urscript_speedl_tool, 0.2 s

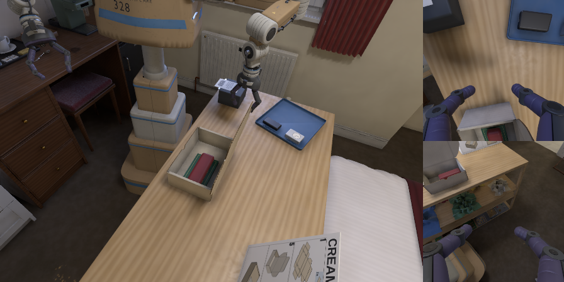R -495 465 711, 41 71 -57, -83 4 -55, 67, tips 0 -42 146, 0 41 146. L 171 596 753, 0 100 -1, 83 0 -56, 57, tips 0 37 146, 0 -37 147. Base. Camera 736, 5 73 68, 100 -7 0

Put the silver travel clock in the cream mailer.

speedl(in_tool([0.000, 0.000, 0.000, 0.00, 0.00, 0.00]), a=5) # right
rq_move(119) # right
set_thumb([0.000, 0.000, 0.000]) # right
set_index([0.000, 0.000, 0.000]) # right
speedl(in_tool([0.117, 0.205, 0.023, 0.00, 0.01, 0.15]), a=5) # left
rq_move(140) # left
set_thumb([0.000, 0.000, 0.000]) # left
set_index([0.000, 0.000, 0.000]) # left
set_base([0.000, 0.000, 0.00])
